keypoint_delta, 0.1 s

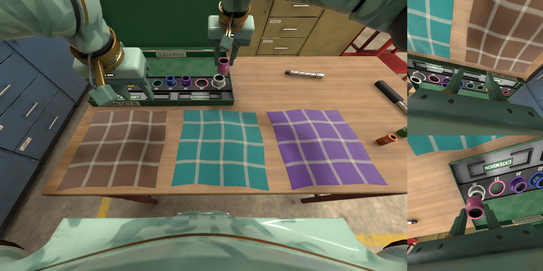R 67 265 433, 0 97 25, -100 0 -1, 37. L -168 252 263, -1 97 26, -100 -1 -1, 50. Base. Head 0 60. Camera 384, 0 87 50, 100 0 0

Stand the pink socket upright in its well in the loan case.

R450502503488500501508499501 L500500500500500500500499499 B500500500
